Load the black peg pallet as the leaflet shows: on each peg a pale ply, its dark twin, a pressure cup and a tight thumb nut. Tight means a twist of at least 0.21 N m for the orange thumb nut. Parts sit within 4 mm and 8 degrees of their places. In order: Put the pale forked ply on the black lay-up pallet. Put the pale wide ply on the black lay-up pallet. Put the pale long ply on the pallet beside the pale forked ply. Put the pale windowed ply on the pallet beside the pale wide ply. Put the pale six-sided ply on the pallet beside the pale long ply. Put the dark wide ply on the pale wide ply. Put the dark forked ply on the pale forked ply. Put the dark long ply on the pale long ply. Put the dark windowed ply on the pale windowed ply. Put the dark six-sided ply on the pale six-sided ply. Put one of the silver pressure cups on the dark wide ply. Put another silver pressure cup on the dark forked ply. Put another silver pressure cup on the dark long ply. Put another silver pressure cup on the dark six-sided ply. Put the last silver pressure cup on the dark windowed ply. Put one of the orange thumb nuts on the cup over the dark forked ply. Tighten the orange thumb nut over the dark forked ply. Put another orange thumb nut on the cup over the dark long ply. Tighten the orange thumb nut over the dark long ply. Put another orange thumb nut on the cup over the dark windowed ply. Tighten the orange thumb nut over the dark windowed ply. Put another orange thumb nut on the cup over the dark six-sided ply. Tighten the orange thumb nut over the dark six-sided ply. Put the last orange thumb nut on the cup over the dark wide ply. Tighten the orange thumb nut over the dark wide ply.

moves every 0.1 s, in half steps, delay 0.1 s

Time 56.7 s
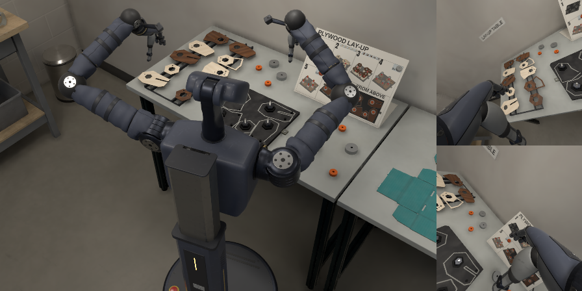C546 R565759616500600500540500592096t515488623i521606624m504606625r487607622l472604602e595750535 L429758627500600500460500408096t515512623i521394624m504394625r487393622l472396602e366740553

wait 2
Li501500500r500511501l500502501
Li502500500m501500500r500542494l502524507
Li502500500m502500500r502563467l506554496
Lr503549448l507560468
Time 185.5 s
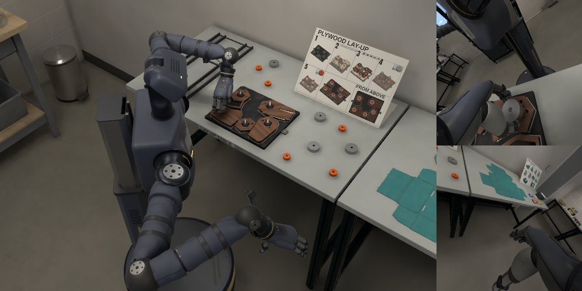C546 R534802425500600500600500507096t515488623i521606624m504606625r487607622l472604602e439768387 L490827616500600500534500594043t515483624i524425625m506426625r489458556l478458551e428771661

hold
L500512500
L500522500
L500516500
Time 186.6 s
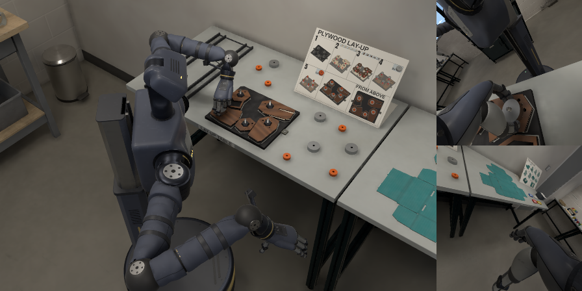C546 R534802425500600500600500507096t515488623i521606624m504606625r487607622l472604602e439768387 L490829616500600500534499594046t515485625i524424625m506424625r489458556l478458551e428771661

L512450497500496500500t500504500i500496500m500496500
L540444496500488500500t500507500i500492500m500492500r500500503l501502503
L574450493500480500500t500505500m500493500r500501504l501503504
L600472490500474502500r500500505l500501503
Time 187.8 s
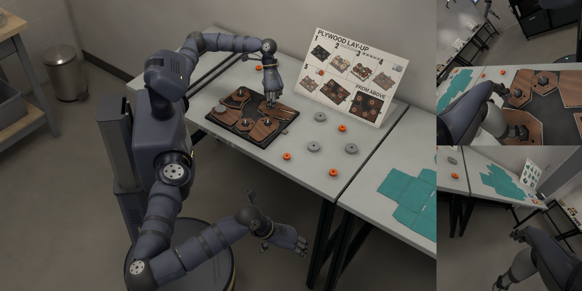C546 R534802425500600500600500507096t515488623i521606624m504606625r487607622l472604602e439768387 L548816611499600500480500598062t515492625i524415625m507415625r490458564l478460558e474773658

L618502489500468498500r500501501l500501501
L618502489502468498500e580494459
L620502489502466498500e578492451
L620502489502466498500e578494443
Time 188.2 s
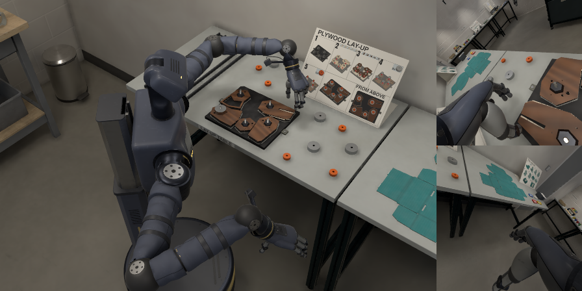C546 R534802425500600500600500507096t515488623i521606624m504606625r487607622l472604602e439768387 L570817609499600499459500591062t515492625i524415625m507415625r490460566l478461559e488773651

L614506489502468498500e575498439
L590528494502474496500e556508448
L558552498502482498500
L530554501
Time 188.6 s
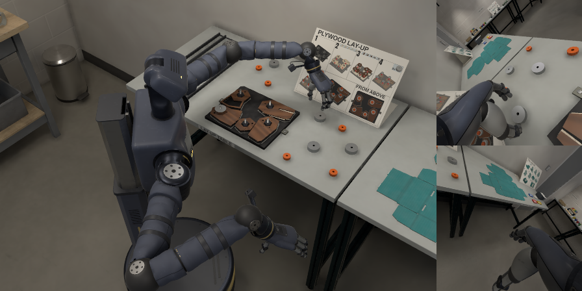C546 R534803425500600500600500507096t515488623i521606624m504606625r487607622l472604602e439768387 L596821606499600499438500578062t515492625i524415625m507415625r490460566l478461559e506774636

L510544502
L500524502
hold
hold
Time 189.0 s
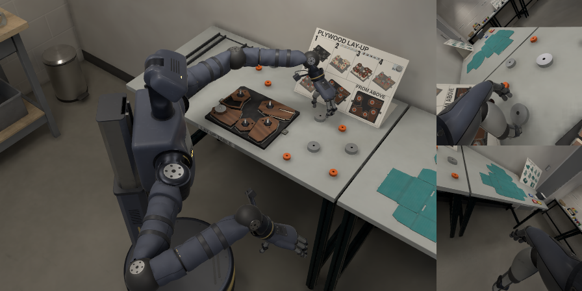C546 R534802425500600500600500507096t515488623i521606624m504606625r487607622l472604602e439768387 L598828606499600500436500577062t515492625i524415625m507415625r490460566l478461559e507777635

hold
L498518502500498498500
L498534502
L498536502
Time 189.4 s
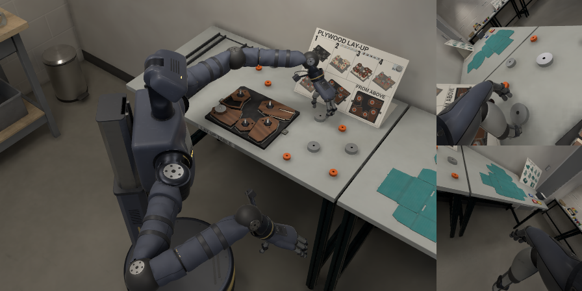C546 R534802425500600500600500507096t515488623i521606624m504606625r487607622l472604602e439768387 L598831606500600500436500577062t515492625i524415625m507415625r490460566l478461559e506779636

L500528500
L500522500
L500514500
L500506500
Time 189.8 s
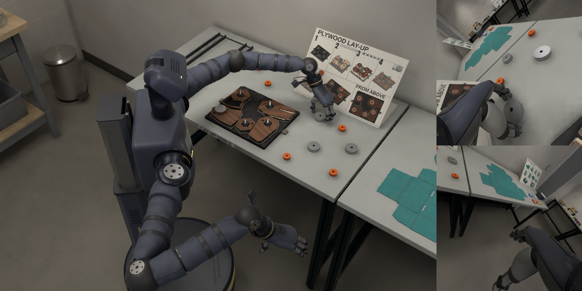C546 R534802425500600500600500507096t515488623i521606624m504606625r487607622l472604602e439768387 L598836607500600500436500577062t515492625i524415625m507415625r490460566l478461559e506781635

hold
hold
Lt500496500i500505500m500505500
hold
Lt500496500i500505500m500505500
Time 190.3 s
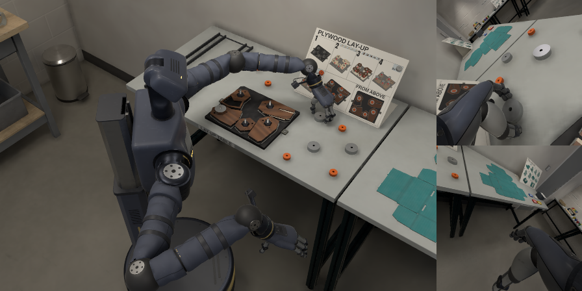C546 R534802425500600500600500507096t515488623i521606624m504606625r487607622l472604602e439768387 L598837607500600500436500577058t515490625i524418625m506418625r490460566l478461559e506782635

L500500500t500496500i500505500m500505500
Lt500496500i500505500m500505500
Lt500496500i500505500m500505500
Lt500496500i500505500m500505500
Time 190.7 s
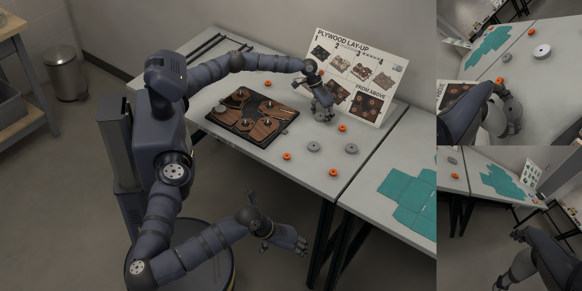C546 R534802425500600500600500507096t515488623i521606624m504606625r487607622l472604602e439768387 L598837607500600500436500577047t515486625i524424625m506424625r490460566l478461559e507782635

Lt499500500i500501500m500501500
Lt500493499i499502499m500503499
Lt501486498i499505499m500505498r500500497l501500497
Lt502481497i499508499m500508498
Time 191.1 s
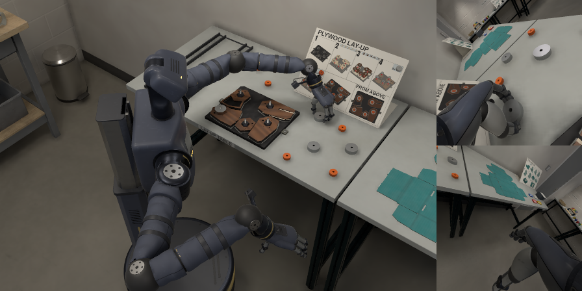C546 R534802425500600500600500507096t515488623i521606624m504606625r487607622l472604602e439768387 L598837607500600500436500577045t515485625i524425625m506426625r490460565l478461559e507782635

Lt501483497r500500497
L500486500t501482497i499510499m499510498r500500497l501499497
L500462498i499510498m499510497
L496436500r500500497l501499498e500466508
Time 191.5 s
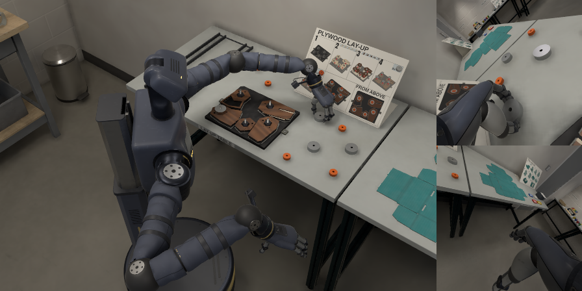C546 R534802425500600500600500507096t515488623i521606624m504606625r487607622l472604602e439768387 L598835607500600500436500577043t515484624i524426626m506426626r490460561l479460555e506780635

L490414502r500499497l500500498e491454514
L470412507e475458531
L441426519r500499498l500499498e450468550
L415452526e425478565
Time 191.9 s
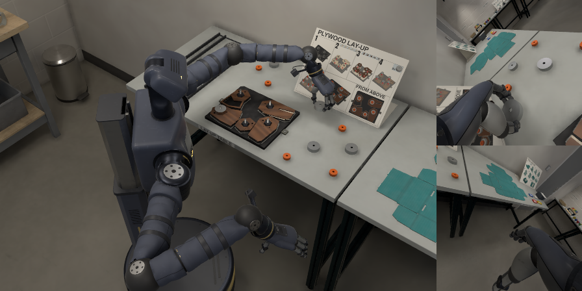C546 R534803425500600500600500507096t515488623i521606624m504606625r487607622l472604602e439768387 L593818607501600500436500576043t515484624i524427625m506426625r490459558l479460553e500771642

L397478532
L391494535r500499499l500499499
L389500533
L389502531
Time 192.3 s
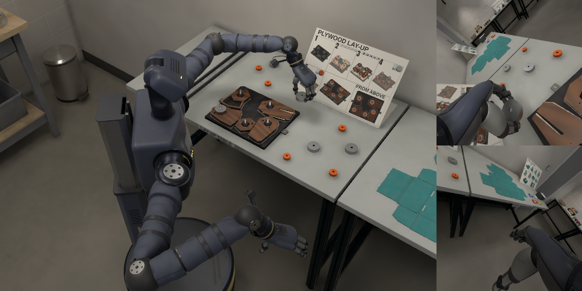C546 R534802425500600500600500507096t515488623i521606624m504606625r487607622l472604602e439768387 L571813614501600500435500576043t515484624i524427625m506426625r490458557l478458551e478771656

L389502533
L403514528
L429534521
L458546512
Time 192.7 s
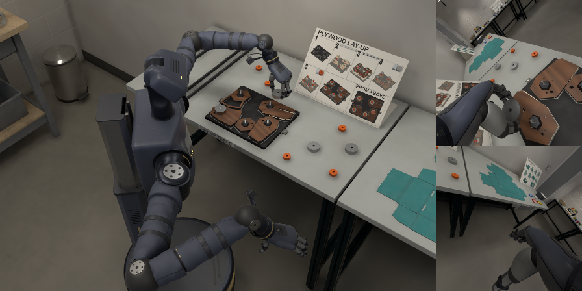C546 R534802425500600500600500507096t515488623i521606624m504606625r487607622l472604602e439768387 L548815620501600500435501576043t515484624i524427625m506427625r490458557l478458551e457772662

L484544505
L498532502500502502500
hold
L500502500
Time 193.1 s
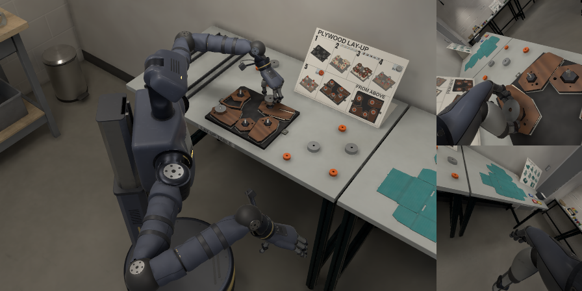C546 R534802425500600500600500507096t515488623i521606624m504606625r487607622l472604602e439768387 L545823621500600500436500577043t515484624i524427625m506427625r490458557l478458551e455773662

hold
hold
L500506500
L500512500498500502500
L500516500
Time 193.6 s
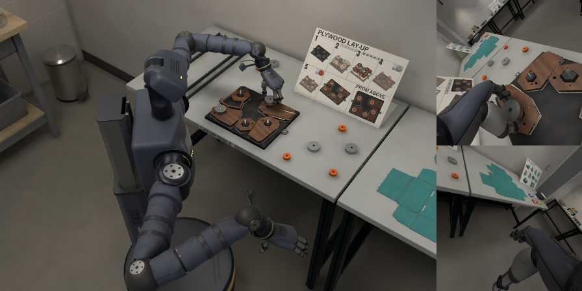C546 R534802425500600500600500507096t515488623i521606624m504606625r487607622l472604602e439768387 L545824621500600500436500577043t515484624i524427625m506427625r490458557l478458551e456773662

L500514498
L500508500
L500502500
hold
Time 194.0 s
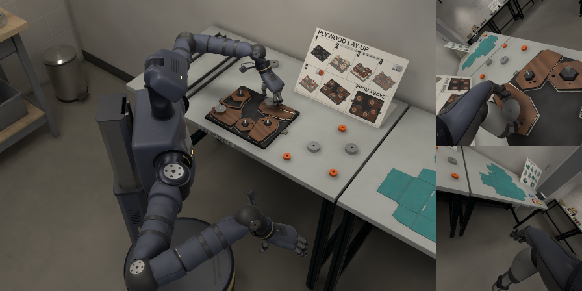C546 R534802425500600500600500507096t515488623i521606624m504606625r487607622l472604602e439768387 L545827621499600499436500577043t515484624i524427625m506427625r490458557l478458551e456774662

hold
L500510500
L498520500t500482497r500499499
L498516500
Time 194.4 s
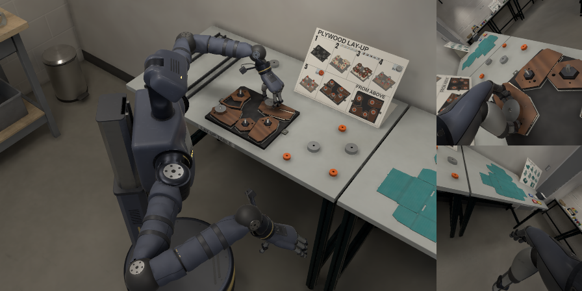C546 R534802425500600500600500507096t515488623i521606624m504606625r487607622l472604602e439768387 L545829621499600499436500577043t515484624i524427625m506426625r490458556l478458551e456774662

L500506500
hold
hold
L500500500500498500500t500491499i500504499m500504499
Lt501500500i500500501m500501500
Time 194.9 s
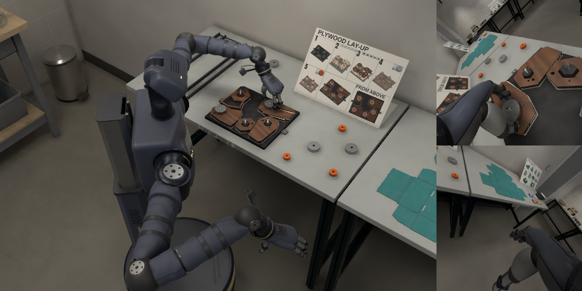C546 R534802425500600500600500507096t515488623i521606624m504606625r487607622l472604602e439768387 L545830621499600499436500577043t515484624i524427625m506427625r490457556l478458551e456774662

Lt500501500i500498500m500499500
L500494500t500502500i500497500m500497500
L502470498t500503500i500496500m500496500
L510448492500496500500t500507500i500492500m500491500r500501502l500501501
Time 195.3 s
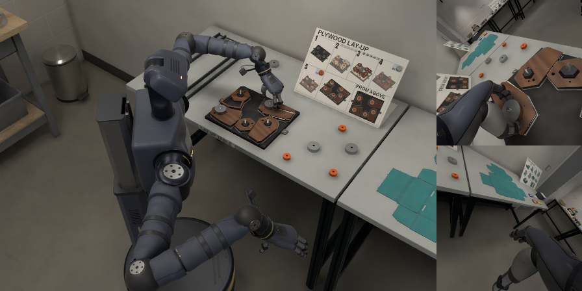C546 R534802425500600500600500507096t515488623i521606624m504606625r487607622l472604602e439768387 L545827621499600499435500576049t515487625i524423626m506423625r490457556l478458551e456774662

Re498500500 L535444470500488500500i500492500m500492500r500503503l501503503e534486495
L562450447500480500500t500503500r500502506l500501504e561486485
L581470430500474500500r500501504l500501503e581488479
L589492422502470500500l500499504e595490470
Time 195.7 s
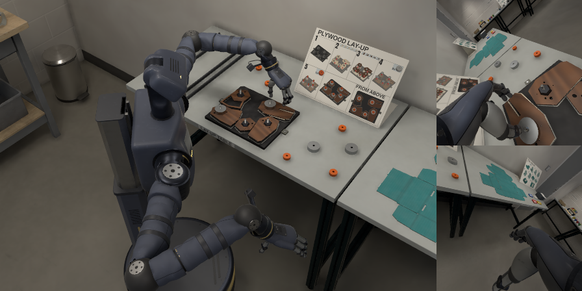C546 R534802425500600500600500507096t515488623i521606624m504606625r487607622l472604602e439768387 L555817613499600499427500569062t514493625i524416626m506415625r490460561l478460554e463772661

L593498420502470500500r500500502e598492462
L593500420500470498500e600490452
L593500420500468498500r500500502l500500501e594488446
L593500420500468498500r500500502e595486434
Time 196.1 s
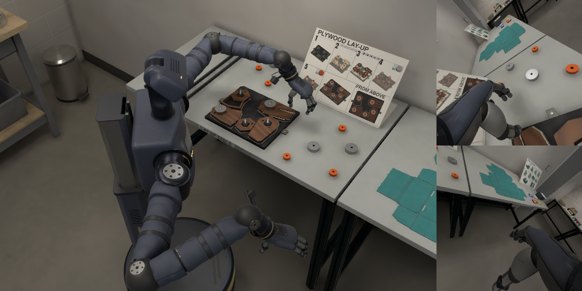C546 R534802425500600500600500507096t515488623i521606624m504606625r487607622l472604602e439768387 L578816594499600499412499547062t514492625i524415626m506415625r490460563l478459558e490769649

L595502420500470498500r500500502l500501501
L595502420502470498500r500500502
L593500420502468498500
L593502420500468498500l501500501
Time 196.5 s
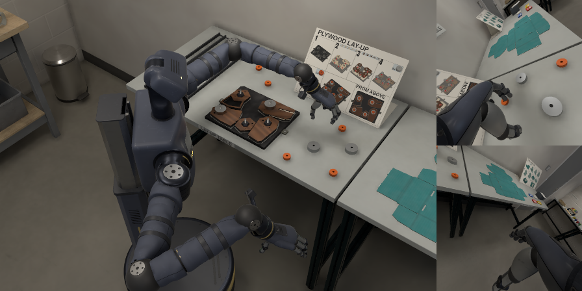C546 R534802425500600500600500507096t515488623i521606624m504606625r487607622l472604602e439769387 L599817576499600500403499526062t514492625i524415626m506415625r490460566l478460559e511767631

L593502420500468498500
L591506424502470498500e560498369
L573528439502476498500l500501500
L550548458502484498500
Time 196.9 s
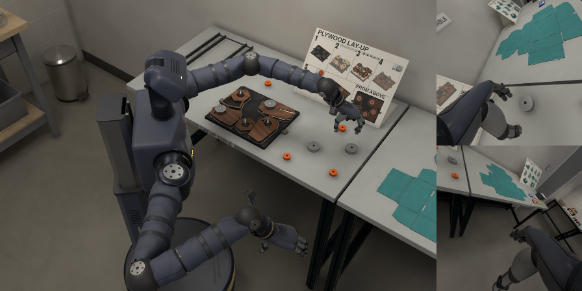C546 R534802425500600500600500507096t515488623i521606624m504606625r487607622l472604602e439768387 L618819560499600500400499504062t514492625i524415626m506415625r490460566l479461559e524768604

L525554481500490498500
L508546496500496498500
L500528502
hold
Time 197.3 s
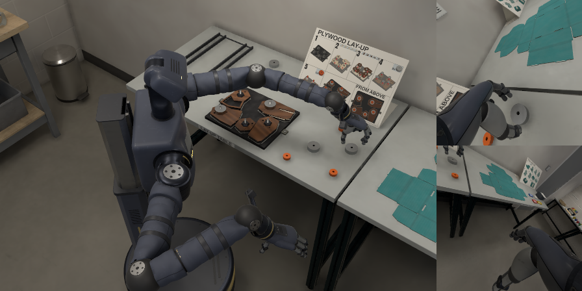C546 R534802425500600500600500507096t515488623i521606624m504606625r487607622l472604602e439768387 L621828557500600500400500500062t514492625i524415626m506415625r490460566l479461559e526773597

hold
L500518502
L498534504
L498536502
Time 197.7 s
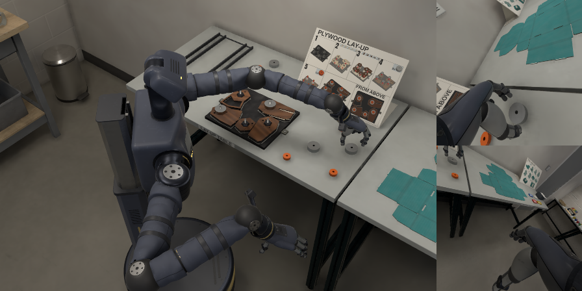C546 R534802425500600500600500507096t515488623i521606624m504606625r487607622l472604602e439768387 L621832558500600500400500500062t514492625i524415626m506415625r490460566l479461559e526775597

L500530502
L500522500
L500514500
hold
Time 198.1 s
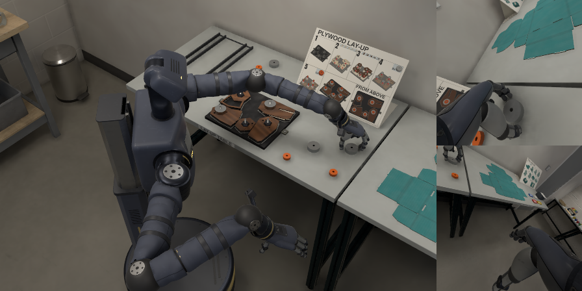C546 R534802425500600500600500507096t515488623i521606624m504606625r487607622l472604602e439768387 L621837558500600500400500500062t514492625i524415626m506415625r490460566l479461559e526778597

L500502500
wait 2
Lt501496500i500504500m500504500
Li500505500m500505500
Lt500496500i500505500m500505500
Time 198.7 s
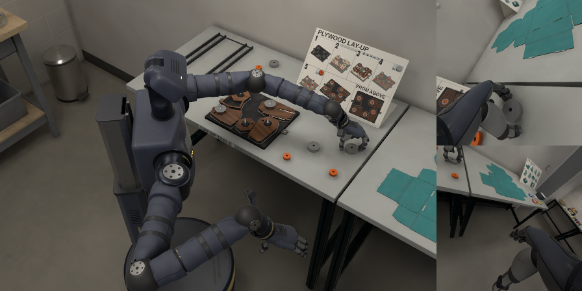C546 R534802425500600500600500507096t515488623i521606624m504606625r487607622l472604602e439768387 L621837558500600500400500500058t515490625i524417626m506417625r490460566l479461559e526778596

Lt500496500i500505500m500505500
Lt500496500i500505500m500505500
Lt500496500i500505500m500505500
Lt500496500i500506500m500505500
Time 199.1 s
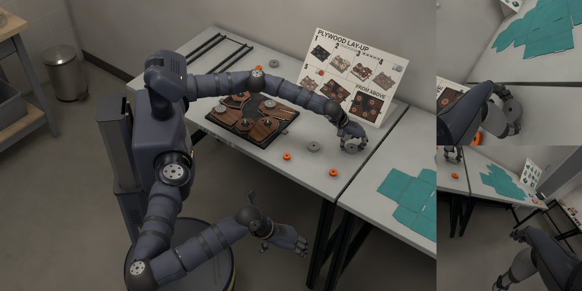C546 R534802425500600500600500507096t515488623i521606624m504606625r487607622l472604602e439768387 L621837558500600500400500500047t515486625i524424626m506424625r490460566l479461559e526778596

Lt500501500i500501500m500505500
Lt500496499i500502499m500501499
Lt501488499i499504499m500503499r500500498l500499498
Lt501482497i499508499m500506498r500500497l501500497
Lt501482497i499509499m500508498l501500497
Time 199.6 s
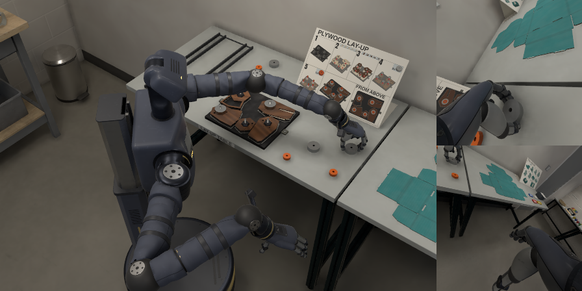C546 R534802425500600500600500507096t515488623i521606624m504606625r487607622l472604602e439768387 L621837558500600500400500500043t515484624i524426625m506426625r490460564l479461558e526778596

L498496500t501482497i499511498m500509498r500500497l501499497
L500472500r500500497l500500498
L500442500l500500498e502464504
L492416502r500500497l500500498
